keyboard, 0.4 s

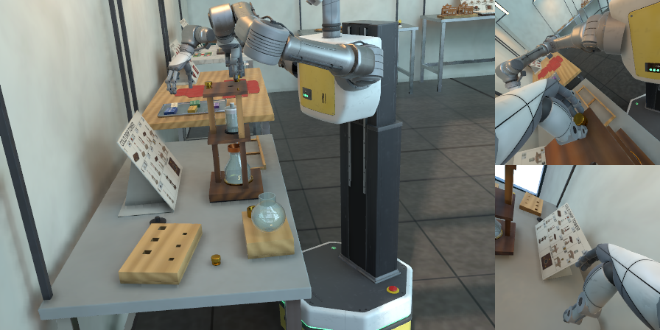R -303 411 2056, 0 100 0, -65 0 -76, 89, tips 10 -1 133, 26 104 135, 7 104 135, -11 44 71. L -62 320 1762, 1 100 -1, -13 -1 -99, 25, tips 15 -29 134, 26 -69 135, 6 -71 136, -11 -46 61. Base. Camera 727, -3 35 94, 100 7 0

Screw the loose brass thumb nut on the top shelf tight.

L> q39 z3 thumb 1 -1 0 index 0 -1 0 middle 0 -1 0 ring 0 1 6
